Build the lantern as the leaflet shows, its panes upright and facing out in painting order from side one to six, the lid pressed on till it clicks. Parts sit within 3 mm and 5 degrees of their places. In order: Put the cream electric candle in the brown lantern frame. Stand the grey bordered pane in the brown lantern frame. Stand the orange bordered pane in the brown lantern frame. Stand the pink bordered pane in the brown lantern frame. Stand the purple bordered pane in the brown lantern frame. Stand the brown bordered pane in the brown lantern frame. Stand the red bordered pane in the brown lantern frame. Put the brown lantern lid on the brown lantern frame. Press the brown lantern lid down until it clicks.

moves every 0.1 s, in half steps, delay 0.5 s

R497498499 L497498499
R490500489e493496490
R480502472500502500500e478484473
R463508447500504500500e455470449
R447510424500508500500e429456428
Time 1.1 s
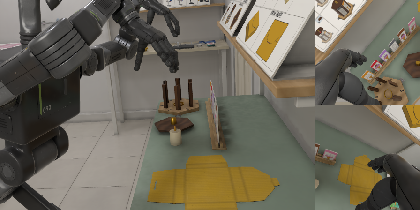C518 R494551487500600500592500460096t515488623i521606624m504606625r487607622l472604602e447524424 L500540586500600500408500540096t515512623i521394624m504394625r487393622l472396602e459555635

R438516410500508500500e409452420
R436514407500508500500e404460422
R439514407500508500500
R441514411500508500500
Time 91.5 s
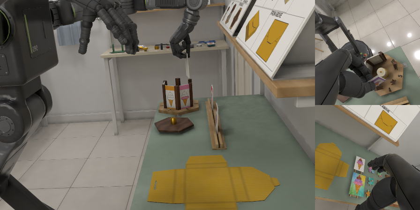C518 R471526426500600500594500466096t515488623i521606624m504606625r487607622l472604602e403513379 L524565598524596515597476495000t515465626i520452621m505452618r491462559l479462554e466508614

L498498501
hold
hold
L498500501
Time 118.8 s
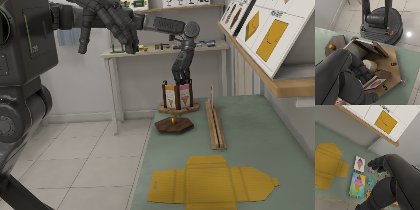C518 R471526426500600500594500466096t515488623i521606624m504606625r487607622l472604602e403513379 L520597611514597519566477572020t513487625i519451621m504453618r491462559l479462554e459524623

L496452497t500496500m500499500
L498438496500498500500m500499500
L504440494500488500500t500497500e495470507
L508460489500474500500t500498500
L511482486500464500500
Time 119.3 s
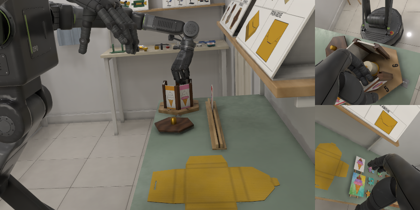C518 R471526426500600500594500466096t515488623i521606624m504606625r487607622l472604602e403513379 L519595610514597519566477572019t513487625i519451621m504455618r491462559l479462554e458523624

L512494483500460500500
L514496484499458498500
L514496484499458498500
L514496487499458498500
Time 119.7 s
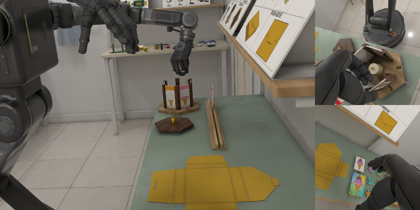C518 R471526426500600500594500466096t515488623i521606624m504606625r487607622l472604602e403513379 L520585609513597520560476576016t513483625i519451621m504454618r491462559l479462554e457518626

L515494486502460499500
L515494486502460499500
L516494483499460498500e495492504
L514492482499458498500
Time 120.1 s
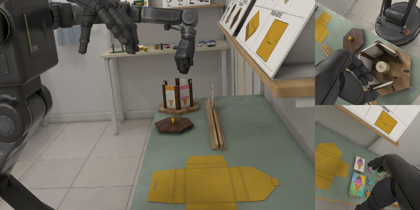C518 R471526426500600500594500466096t515488623i521606624m504606625r487607622l472604602e403513379 L522584606507597523538476589015t513483625i519451621m504454618r491462559l479462554e457519626

L514492484499458498500
L514492484501458497500
L515494486501460497500
L515492486499460498500
